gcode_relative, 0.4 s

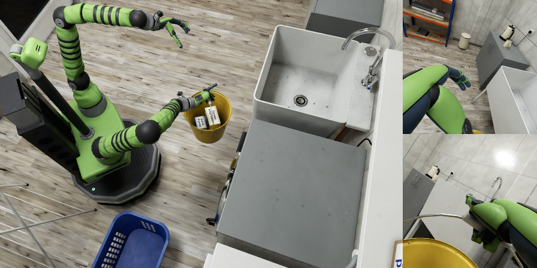R 710 -199 755, 62 -6 -78, 78 -7 63, 0, tips 61 117 89, 21 33 70, 5 37 57. L 648 5 1098, 49 -56 -67, -58 -78 23, 118, tips 15 27 141, 23 -110 144, 6 -110 144. Camera 306 -1035 2249, 15 41 -90, 90 -43 -5

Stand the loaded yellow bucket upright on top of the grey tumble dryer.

T1 G91 G1 X-4.2 Y-26.5 Z91.7 A-0.4 B-2.0 C-3.8 S0.0
T1 M100 (index) 0.6 -0.1 -4.6
T1 M100 (middle) 0.0 -0.4 -1.1
T2 G91 G1 X0.0 Y-0.4 Z0.0
